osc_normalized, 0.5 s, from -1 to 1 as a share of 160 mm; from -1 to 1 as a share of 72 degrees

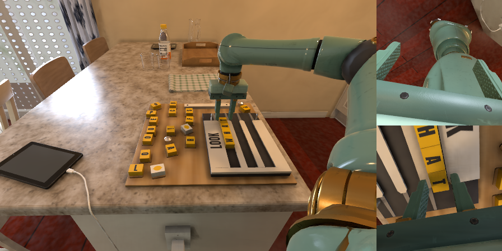R 440 -518 64, 0 1 -100, 68 73 1, 34. L 320 189 315, 0 0 -100, 0 -100 0, 110. Base. Head -45 36. Camera 155 -62 404, 57 -57 -59, -71 -71 0

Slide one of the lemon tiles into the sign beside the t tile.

[-0.001, 0.673, 0.060, -0.003, -0.002, 0.539, 0.38, 0.000, 0.000, 0.000, 0.000, 0.000, 0.000, -1.00, 0.000, 0.000, 0.000, 0.000, 0.000]
